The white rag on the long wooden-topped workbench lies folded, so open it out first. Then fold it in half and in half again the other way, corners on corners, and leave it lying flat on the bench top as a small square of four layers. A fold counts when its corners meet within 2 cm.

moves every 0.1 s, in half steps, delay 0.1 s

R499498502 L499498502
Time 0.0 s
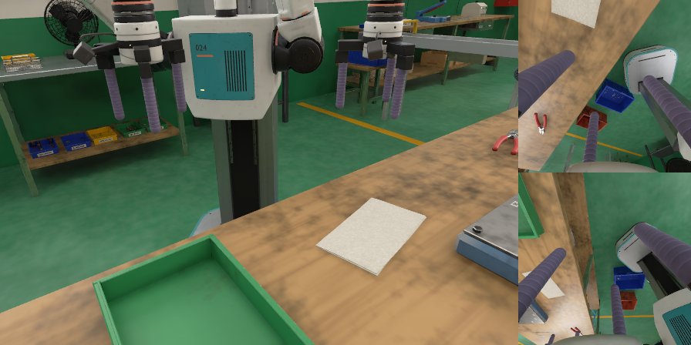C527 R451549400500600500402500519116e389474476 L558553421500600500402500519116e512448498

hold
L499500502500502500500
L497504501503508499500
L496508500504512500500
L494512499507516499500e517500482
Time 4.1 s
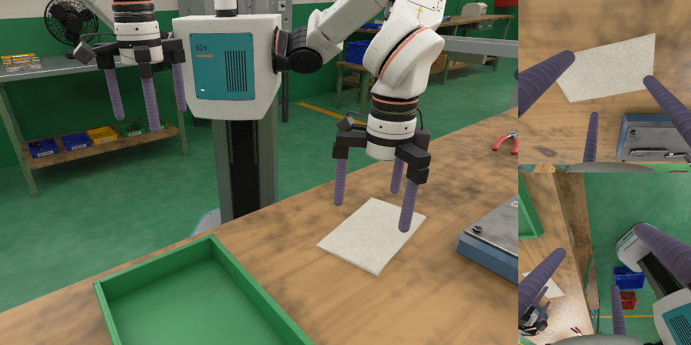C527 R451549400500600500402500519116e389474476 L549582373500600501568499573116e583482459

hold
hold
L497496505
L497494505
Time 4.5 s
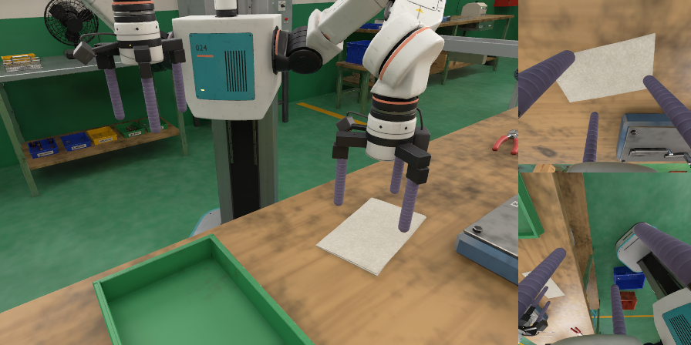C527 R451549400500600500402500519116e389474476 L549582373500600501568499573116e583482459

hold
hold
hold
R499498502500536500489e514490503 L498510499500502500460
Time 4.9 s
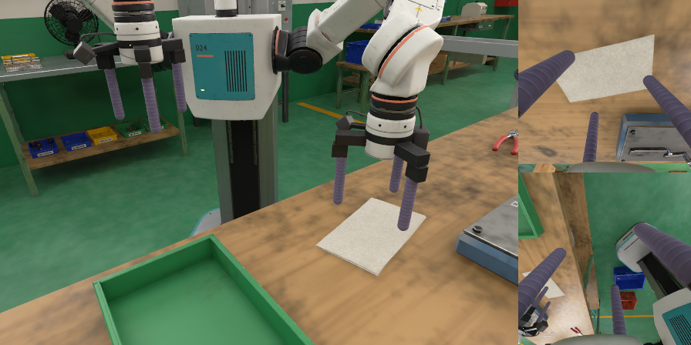C527 R451549400500600500402500519116e389474476 L549582373500600501568499573116e583482459

R498498503500570500477 L498522495500502500460
R501498503500582500500e533474514 L500528496497500501460
R499500502500584500500e544468520 L498528499497500501463
R498496503497584501489e542472519 L500524504500500500500
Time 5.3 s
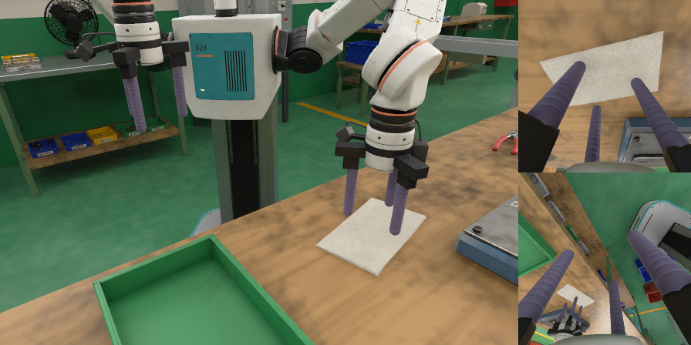C527 R451549400500600501424500564093e393470478 L549587372500600500568500573070e583484457

R498496503498584499500e533480514 L498520503
R496498503500586500488e534484509 L497516501
R497498501500586500500e536484509 L497512501
R499498502500580500500 L499508502
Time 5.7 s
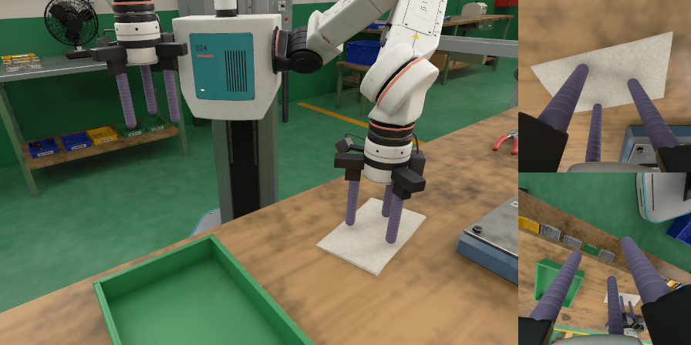C527 R451549400500600500479500598070e401465483 L549592372500600500568500573070e583486455

R498498503500550500500 L500502504
hold
hold
L499500502
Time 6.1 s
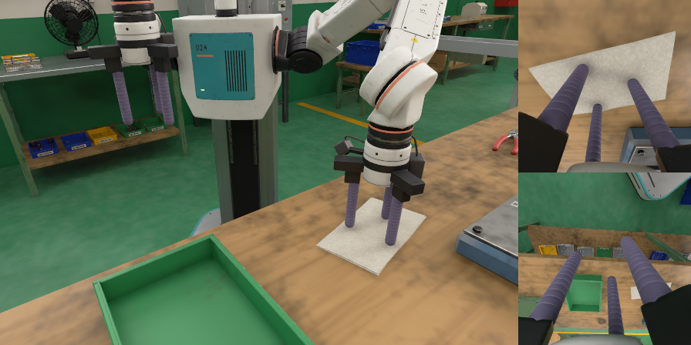C527 R451549400500600500509500600070e405463484 L549592372500600500568500573070e583486455

hold
hold
R498498503
R497496505
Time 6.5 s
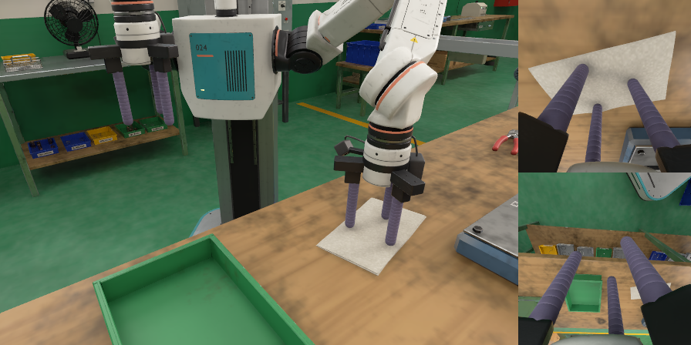C527 R451549400500600500509500600070e405463484 L549593372500600500568500573070e583486455

hold
hold
hold
R508504507500516500500 L495500502500494500500
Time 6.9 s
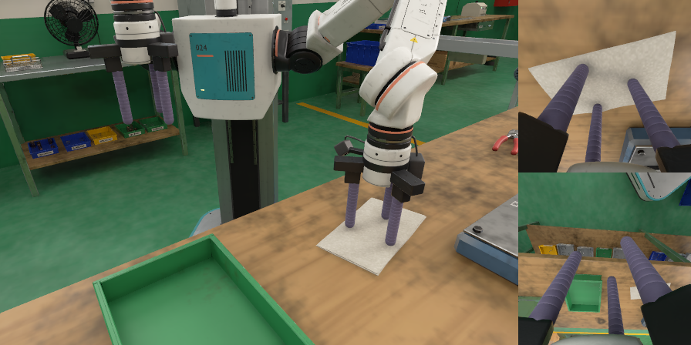C527 R451549400500600500509500600070e404462485 L549593372500600500568500573070e583486455

R517510510500530500500e523498499 L489500503500486500500
R523512513500534500500e530496500 L484500505500478500500
R528514516498536499500 L481500505499472502500
R530516516498536499500 L478500506499470502500
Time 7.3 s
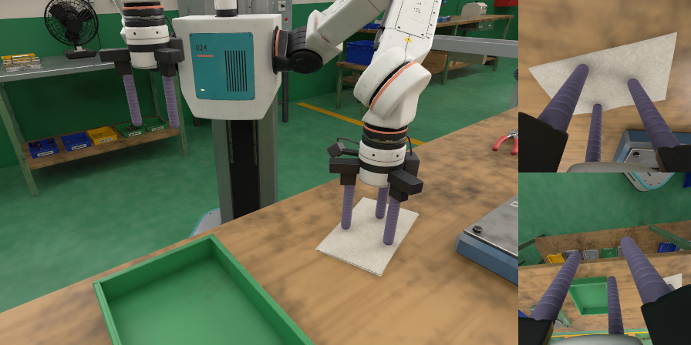C527 R455551402500600500530500595070e408461485 L547593372501600500559500581070e580485454

R528516516500534500500 L478500506500470500500
R530516516500534500500e520504493 L478500506502472501500
R530518516500536500500e510508490 L477500505502472501500
R530516516500536500500 L477500505500470500500
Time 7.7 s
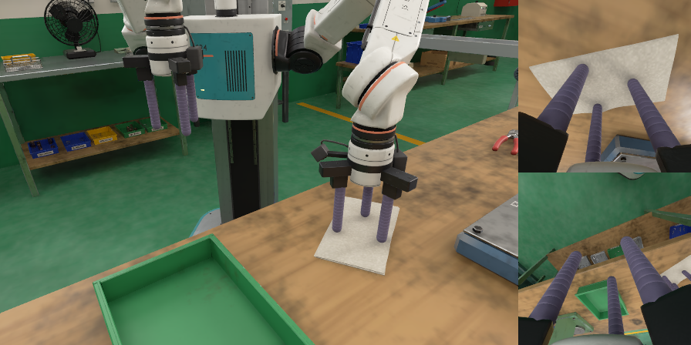C527 R462555405500600500555500584070e413461486 L542593373500600500540500592070e575482454

R530516516498534499500 L477500505499470502500
R530516516498534499500e516504493 L479500504499470502500
R531516515500534500500e508510486 L479500504500470500500
R529516514501534498500e514508487 L477500505500470500500
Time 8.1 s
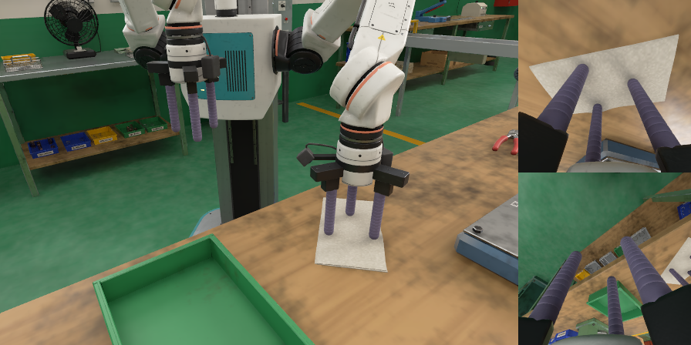C527 R469559409500600500575500566070e417461486 L538593373501600500518500598070e569479453

R528518516500534500500e515508490 L477500505499470502500
R530516516500536500500e511510488 L478500506499470502500
R531516517498536499500e515510490 L478500506501470503500
R530516516498534499500e515508490 L477500504502472501500
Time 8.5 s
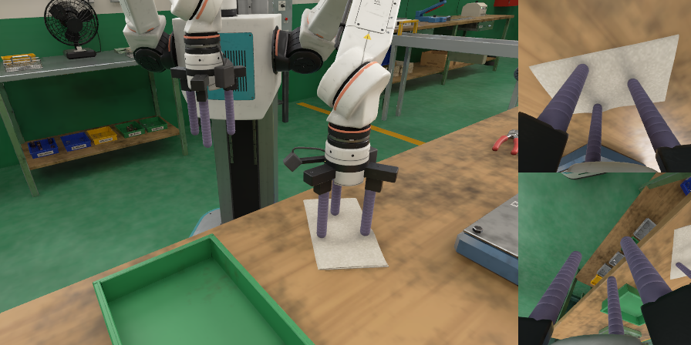C527 R476563411500600500590500543070e419462484 L534593374500600500495500600070e563476452

R530516516500534500500e510512485 L477500504500470500500
R530516516501534498500e505514482 L477500505499470502500
R530516516501534498500e507514483 L478500506499470502500
R530516516500536500500e516512488 L478500506500470500500
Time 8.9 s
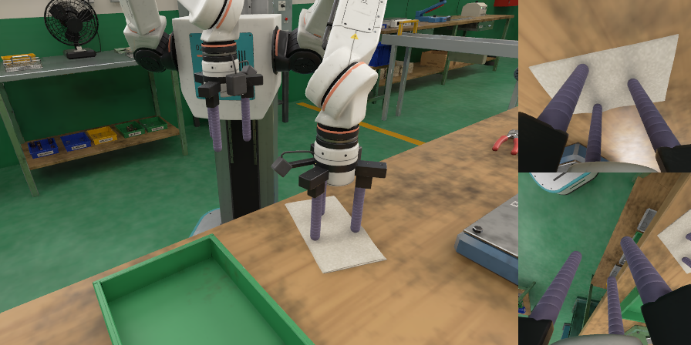C527 R483567415500600500598500518070e422464482 L529593374500600500473500596070e557474452

R529516514498536499500e517512489 L477500505500470500500
R531518515498534499500e512514486 L477500504499470502500
R528516516500534500500e508516482 L479500504499472502500
R523512513500534500500e505514482 L482500504500478500500
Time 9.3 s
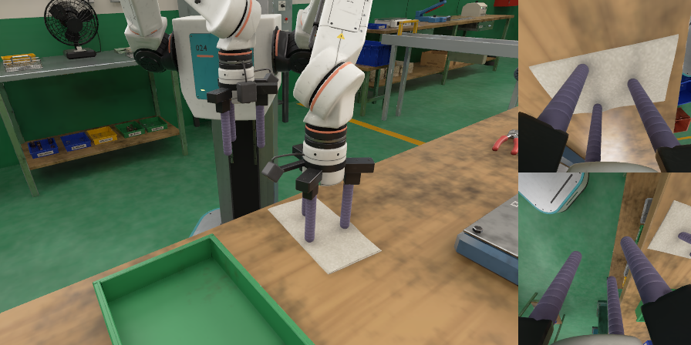C527 R490572418500600500600500491070e425466480 L525593375500600500452500588070e550472452

R517508510500532500500e508508490 L486500504500484500500
R508504507500520500500 L491500504499490502500
hold
hold
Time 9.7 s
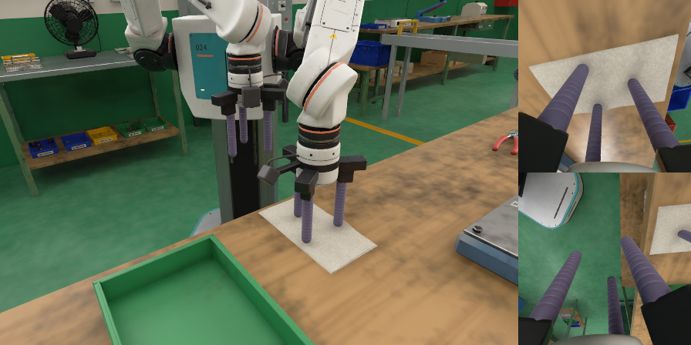C527 R493573419499600500596501472070e427467479 L523593375500600500443500582070e547471451

hold
hold
R508502490498514499500e502516485 L498486503
R518508480498528499500e508528473 L499474502500502500500
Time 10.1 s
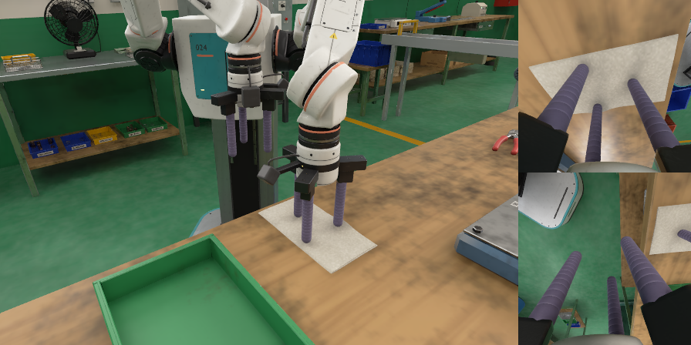C527 R493573419499600500596500471070e427467479 L523592375500600500443500582070e547471451

R525514471500530500500e519536465 L506464494
R530516462500530500500e522544460 L511464483
R534518459500530500500e524550461 L521474475
R534518459498530499500e523554462 L527486467500502500500
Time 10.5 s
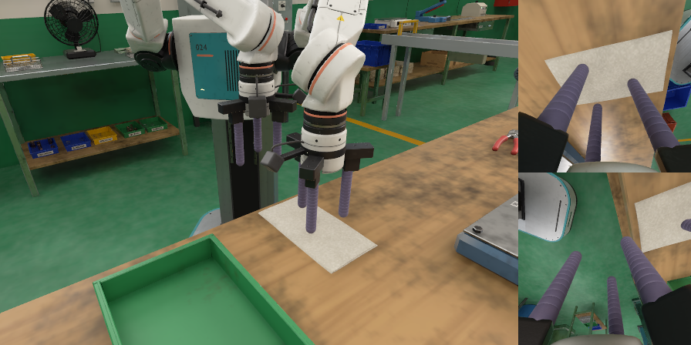C527 R499577411499600500586501449070e430474472 L525586372500600500444500583070e548470453

R531516460498532499500e524554465 L530492462
R531516460498532499500e524558465 L529494461
R531516460498530499500e523564462 L528496463498502499500
R530518462498530499500e524568465 L528496465
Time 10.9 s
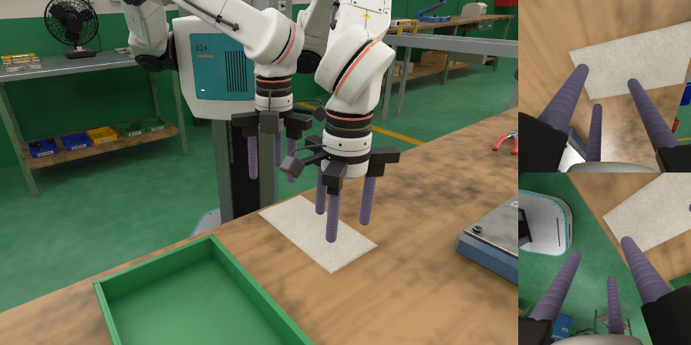C527 R507581402499600500572500430070e435486465 L531584364500600500445499583070e551474450

R525514468498530499500e522558473 L523496471
R518508480498528499500e517544482 L515498481500502500500
R508502490498518499500e510528490 L507496492
L502496501
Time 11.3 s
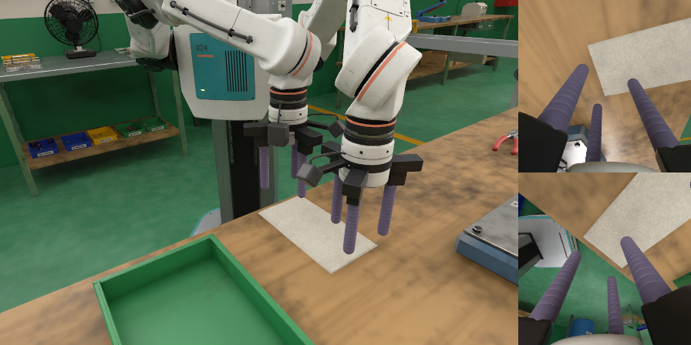C527 R512584395500600500555500416070e440497459 L536585358500600501446499584070e553478446

hold
hold
R498516503e497520489 L499516502
R497532505e489532483 L498532503500498500500
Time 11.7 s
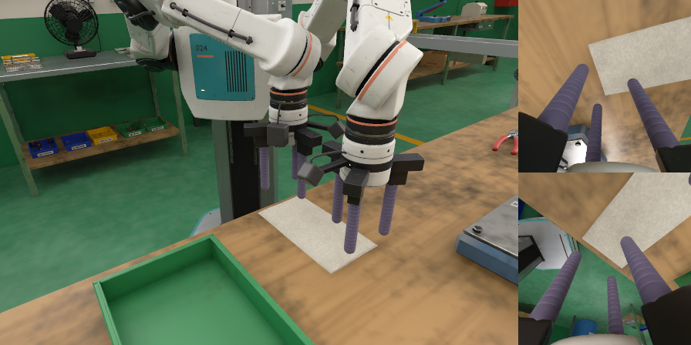C527 R512584395500600499554500416070e440498459 L536584358500600500446500584070e553479446

R497534505 L498534503
R498526503 L499526502
R498518503 L500516504
R498510503 L498510503
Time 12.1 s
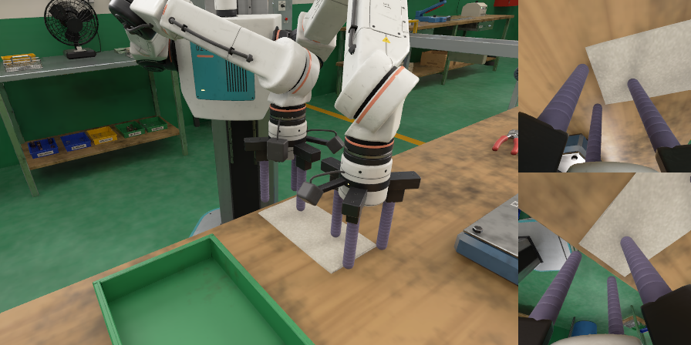C527 R512592396500600500554500416070e438502456 L536592358500600501445499584070e553481444

hold
R497500501
hold
hold
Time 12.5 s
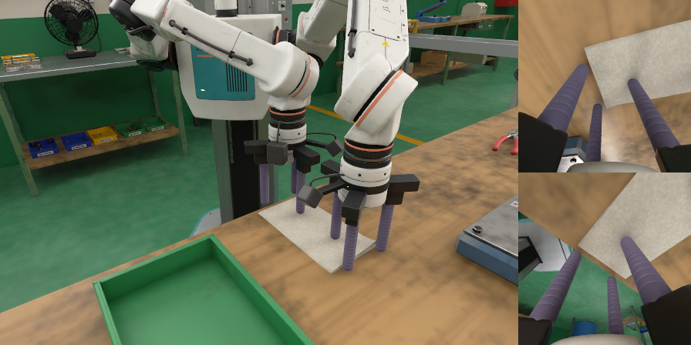C527 R512593395500600500554500416070e438503456 L536593358500600500445499584070e552482444

hold
hold
R500498500500500500491 L497500505498500499492
R501498498500500500483 L496500507498500499483
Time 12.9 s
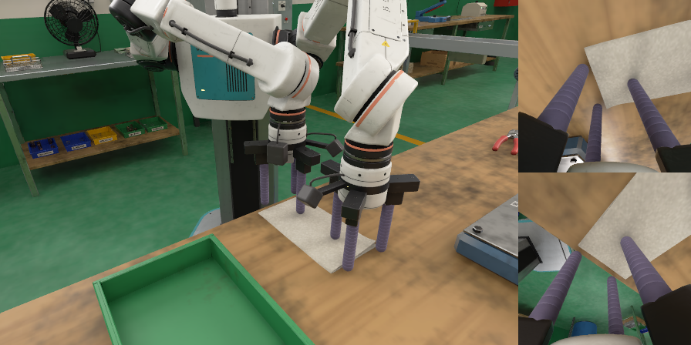C527 R512593395500600500554500416070e438503456 L536593358500600500445500584070e552482444

L496500507
R500500500500500500491 L497500505500500500475
R503500499 L497500505
R504498497500500500491 L497502505500500500491
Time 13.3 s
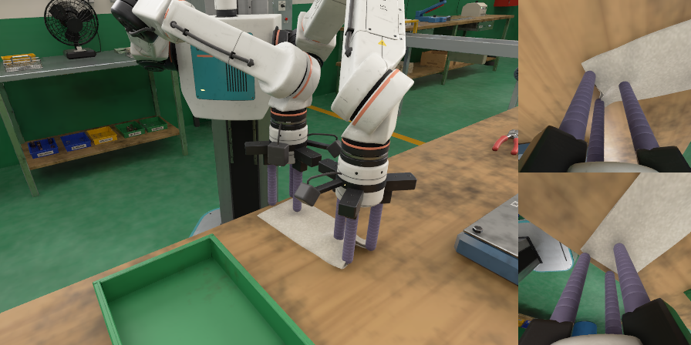C527 R512593395500600500554500416044e439504456 L536593359500600500446500584044e552481444

R501498498 L496500507
R499500497500500500491 L496500507500500500491
R499498497 L496500507
R501498498500500500491 L496500507498500499490
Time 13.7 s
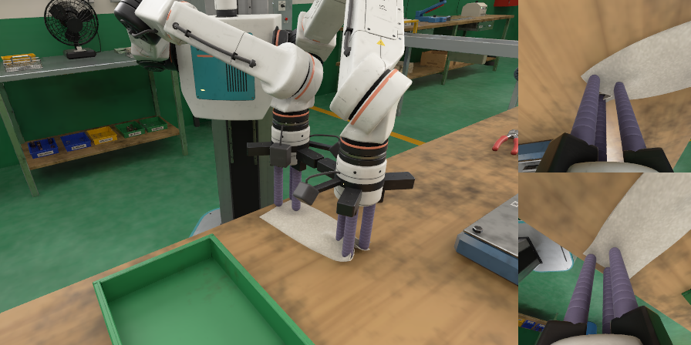C527 R513593394500600500554500416026e440505456 L535592360500600500446499584027e552481444

R501498498 L496500507
R501498498500500500492 L498500508500500500491
R501498498 L496500507
R503498499e502516497 L496502507
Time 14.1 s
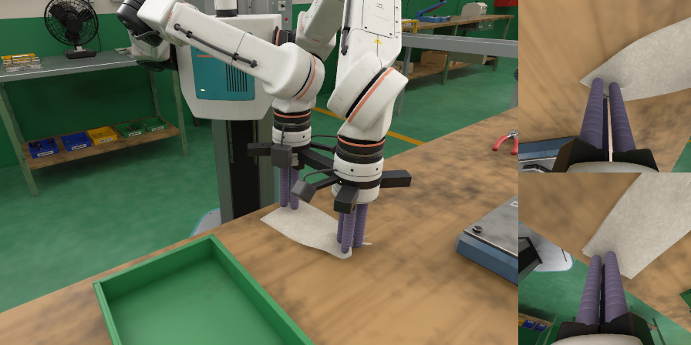C527 R514593393500600500554500416009e441506456 L534592361499600500446500584012e552480445

R500496500e497518494 L497500505
R497494501e496514495 L498498503501500498495
R494482499 L494486499
R486466497 L487468495
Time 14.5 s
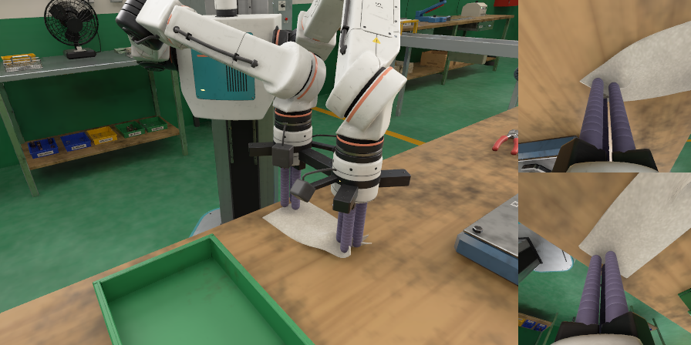C527 R514592392500600500554500416010e440508455 L534592361500600500445500584012e552479445

R475444491 L478444486
R465428485 L469426478
R460420482 L463420475
R457422483 L462422474
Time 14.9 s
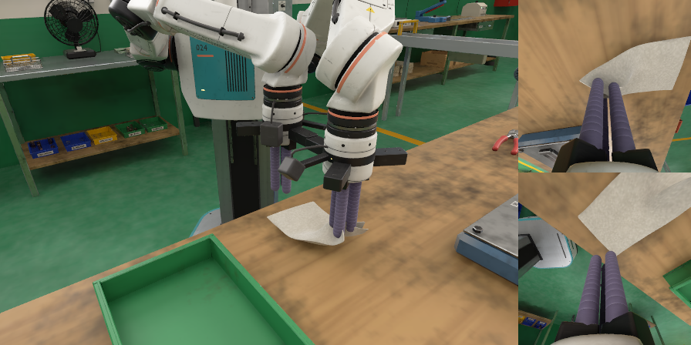C527 R508579389500600500554500416010e437503456 L529579357500600500446500584012e549477446

R456424480 L462424474
R454428479500500500500 L458426472
R450430475 L455430470
R448436471 L450436470
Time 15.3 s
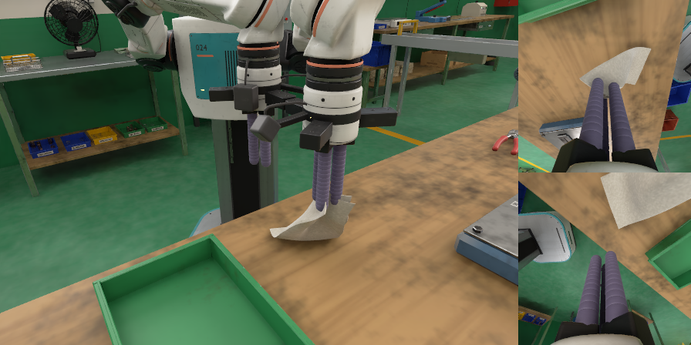C527 R499563384500600500554500416010e433496458 L520563350500600500446500584012e542478445

R453450474 L455448473
R464464482 L463464480
R480480491 L480482491
L493492501
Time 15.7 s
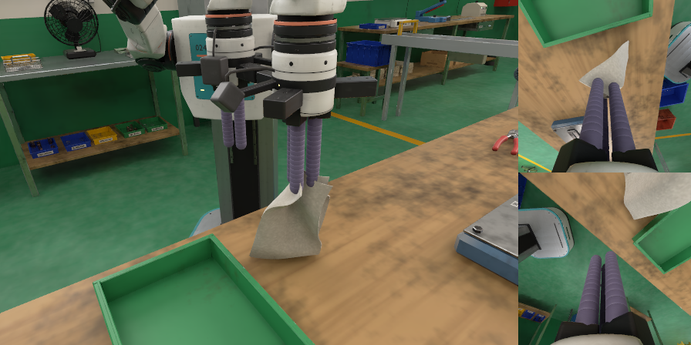C527 R490553378500600500554500416010e433494459 L511553344500600501446500584012e534483441

hold
hold
hold
hold
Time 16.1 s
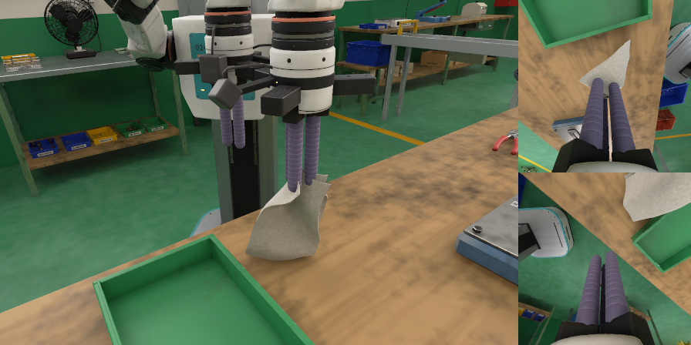C527 R490553378500600500554500416010e433494459 L511553344500600500446500584012e534483440

R495498504
hold
hold
hold
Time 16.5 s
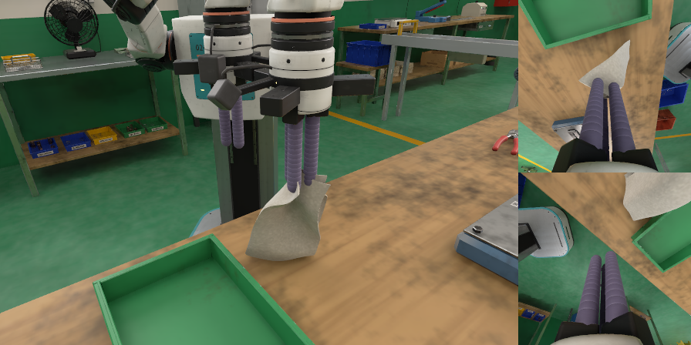C527 R489553378500600500554500416010e433494459 L511553344500600500446500584012e534483440

R494502527500500500509 L504492514
R491506550 L510488524
R489506565498498499522 L512484532
R493510571e447466517 L517486544
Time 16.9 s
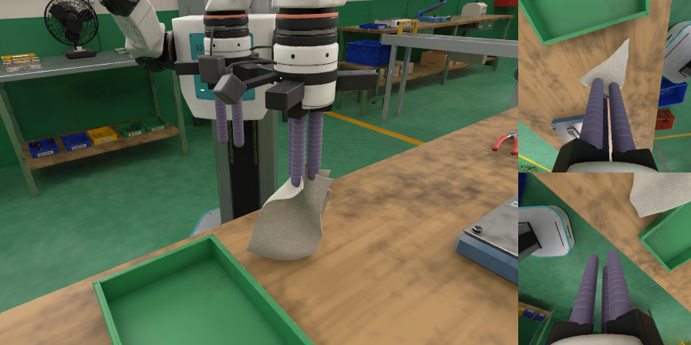C527 R488554384500600500554500416026e427490460 L513552347500600500446500584012e535480443

R495516575500500500513 L522490551
R502524579 L525492557
R508532584503500499513 L526494565e541464541
R513542587503498499500 L525498571e541464546
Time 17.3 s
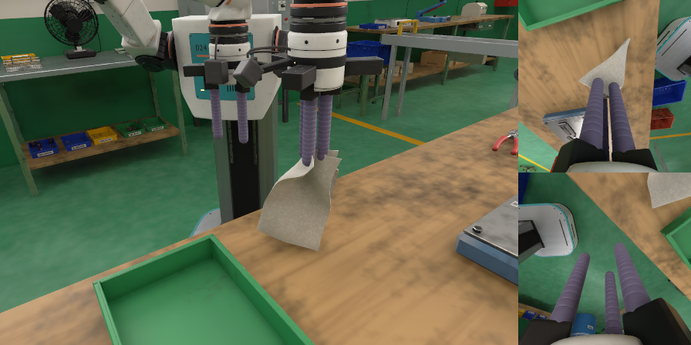C527 R488559401500600499555499416050e415482464 L518550358500600500446500584012e541470451

R517550585500498500513 L527500572
R517548569 L522504563
R514538549 L515508547
R510526528 L506508526
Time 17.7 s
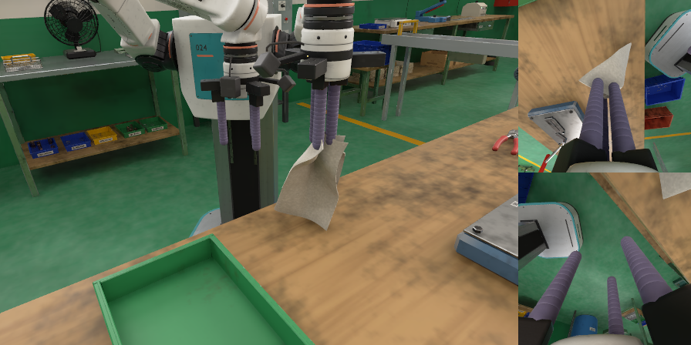C527 R492569417500600499556499417071e409481465 L523551372500600500446500584012e550462463

R502510513 L501504510
R498500503
hold
hold
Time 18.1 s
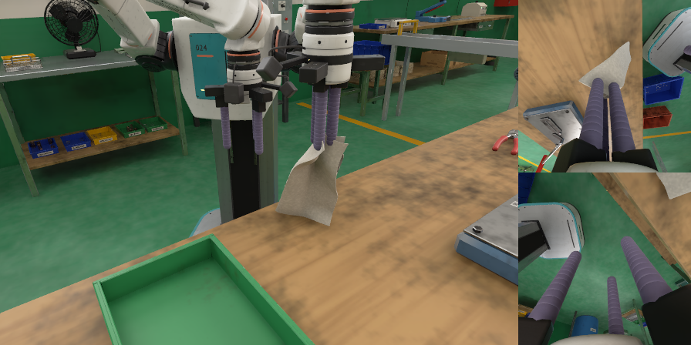C527 R493572419500600499556500417071e409482465 L524553374500600500446500584012e551461465

hold
R499498502
R500498500
hold
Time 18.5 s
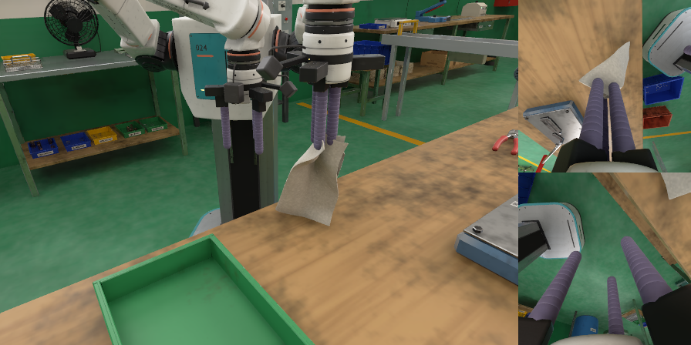C527 R493572419500600500556500417071e409482465 L524552374500600500446500584012e551461465

hold
hold
hold
hold
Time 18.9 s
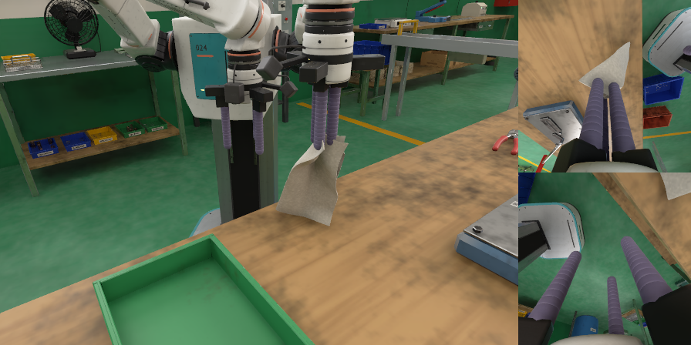C527 R493572419500600500556500417071e409482465 L524552374500600500446500584012e551461465

hold
L502496505500498500500
L507494516500484500500
L514490528500470500500
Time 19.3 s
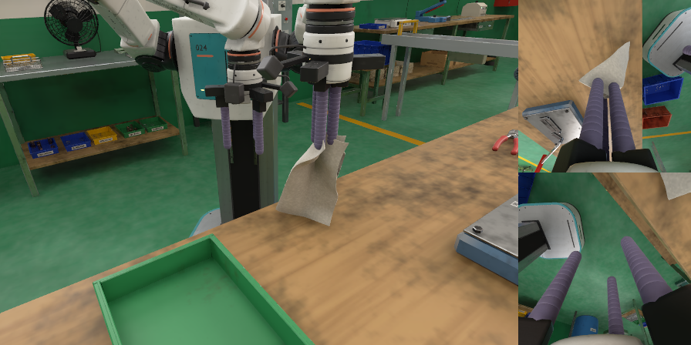C527 R493572419500600500556500417071e409482465 L524552375500600500444500583012e551461465

L515494531500464500504
L512500527500462500500
R499498502 L512510516501464498500
L510518503500468500500
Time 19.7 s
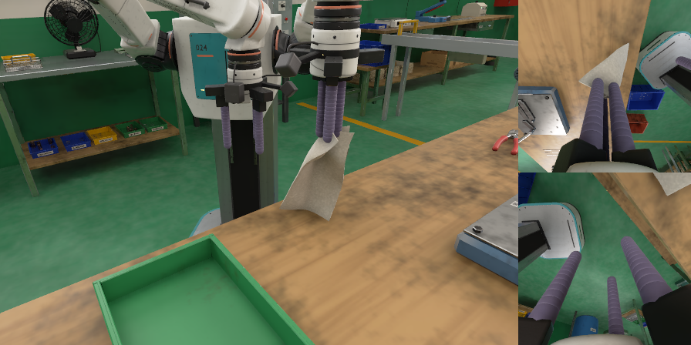C527 R493572419500600500556500417071e409482465 L527552380500600500423500564012e550457471

L510532483
L510544462500500500500
L510556449500514500500
L510566444498526499500
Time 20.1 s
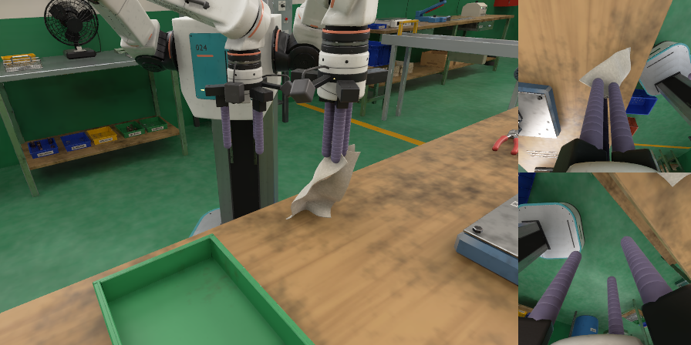C527 R493572419500600500556500417071e409482465 L530561374500600501418499558011e548460466

L510570449498532499500
L509572455497534501500
L509570466497532501500
L509568475496528500500
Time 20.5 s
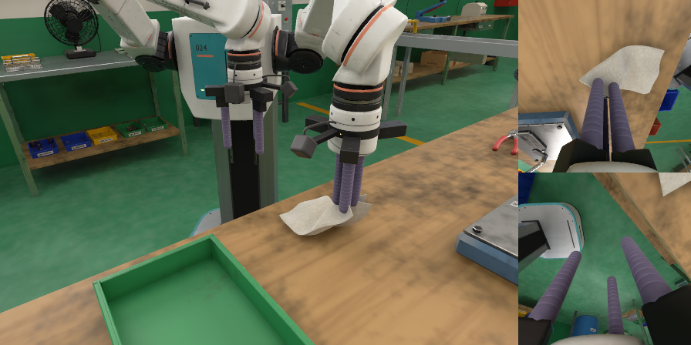C527 R493572419500600500556500417071e409482465 L533577363500600501434499575011e550471452

L508560486497520498500
L505548496498514499500
L500534500499510502504
L500522504
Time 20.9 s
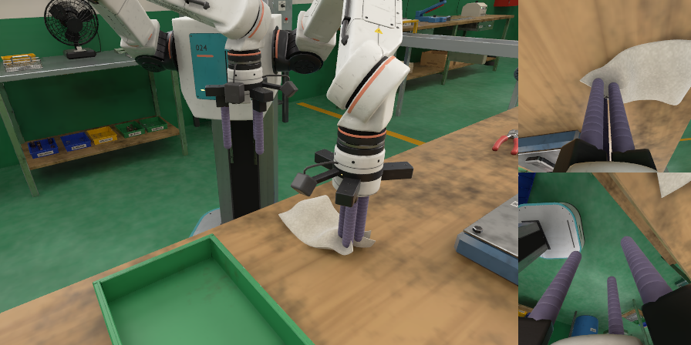C527 R493572419500600500556500417071e409482465 L534590360500600501445500583011e552479446

L500510504
hold
hold
hold
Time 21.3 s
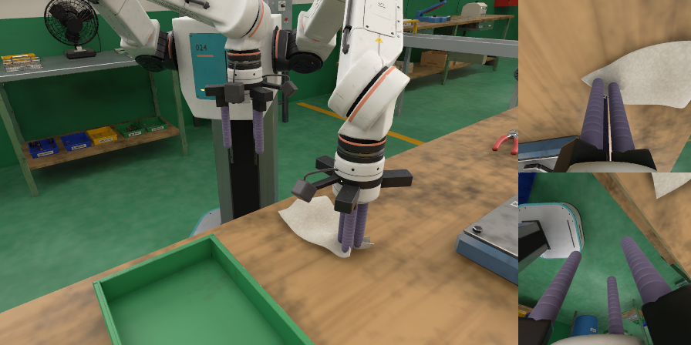C527 R493572419500600500556500417071e409482465 L534592360500600500446500584011e553480445

hold
hold
L498502503
L498504503498500499510
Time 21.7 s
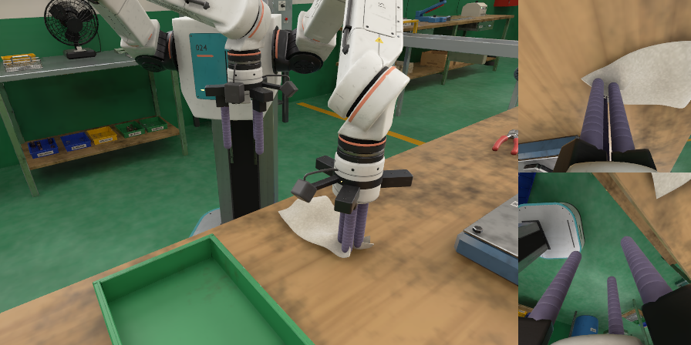C527 R493572419500600500556500417071e409482465 L534592360500600500446500584011e553480445

L499504502498500499509
L500504500500500500520
L502502497
L504500497500500500521
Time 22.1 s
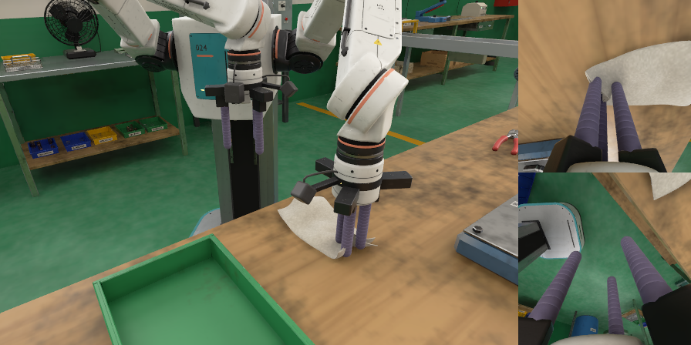C527 R493572419500600500556500417071e409482465 L535592360500600500446500584024e553480445

L504500497
L504500497500500500511
L502500497
L502500497500498500511
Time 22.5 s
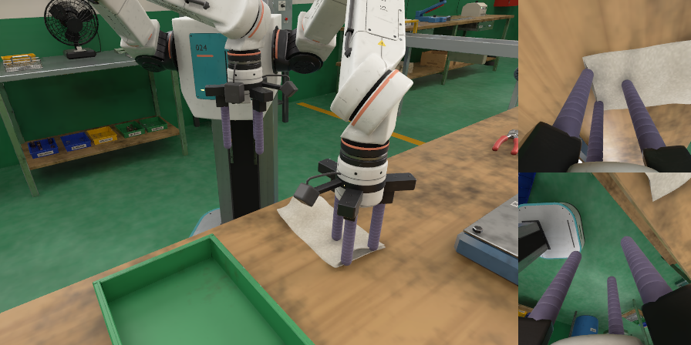C527 R493572419500600500556500417071e409482465 L535593359500600500446500584052e553481444

L504500497
L504500497498500499511
L504500497
L503500499
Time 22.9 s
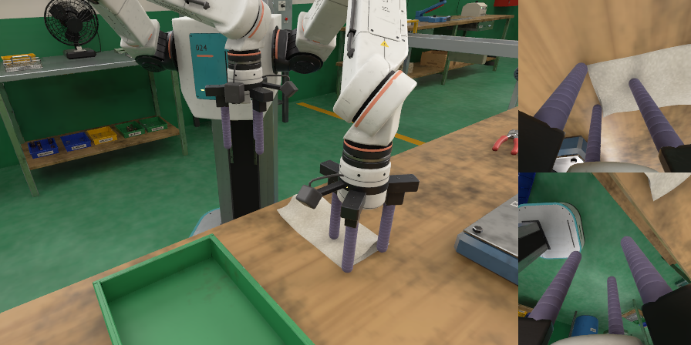C527 R493572419500600500556500417071e409482465 L536593357500600500445500584074e553482443

L503500499
L500498500
L499494502
L499488502
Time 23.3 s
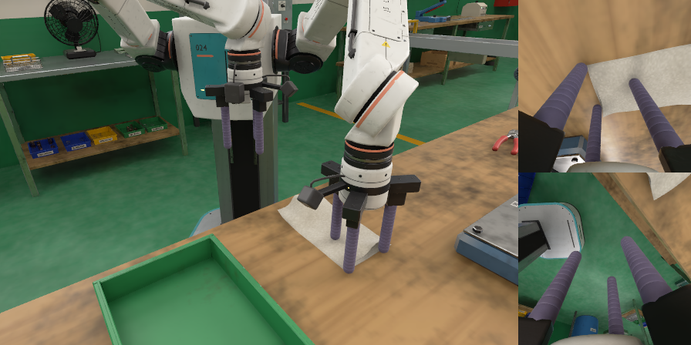C527 R493572419500600500556500417071e409482465 L536593357500600500445500584074e553483443

L499476502
L499464502500500500496
L498462503
L498468503
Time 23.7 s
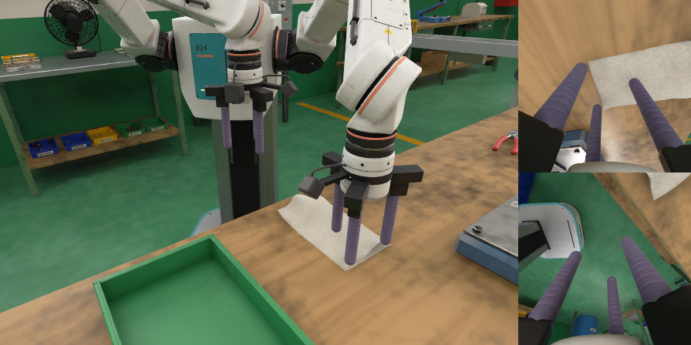C527 R493572419500600500556500417071e409482465 L537587357500600500445500584074e553481445

L498482503
L499492502
hold
hold
